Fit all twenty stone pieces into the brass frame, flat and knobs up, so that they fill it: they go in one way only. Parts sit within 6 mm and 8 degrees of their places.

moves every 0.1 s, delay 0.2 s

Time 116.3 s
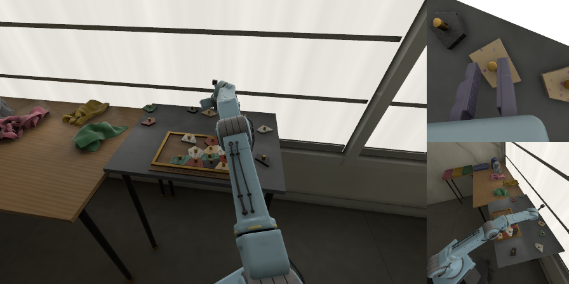C540 R498636486470571564590500543021e517593373 E473540

hold
R498510501
R497518501
R497518501500500501500
R498511500
R499507500
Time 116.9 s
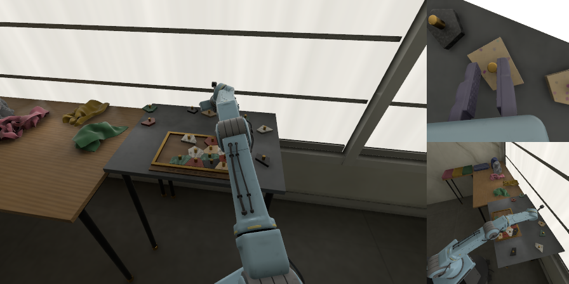C540 R497640487470571564590500543021e516595373 E473540

hold
hold
R500501500500500500486
hold
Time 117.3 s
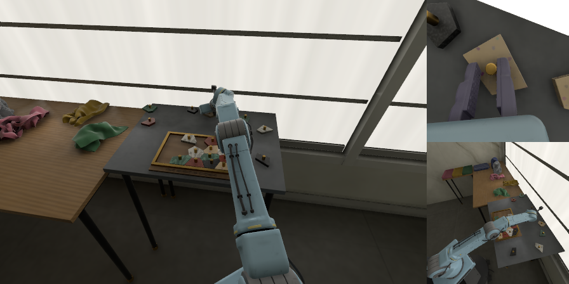C540 R496644487470571564591500543021e516597373 E473540

hold
hold
hold
hold
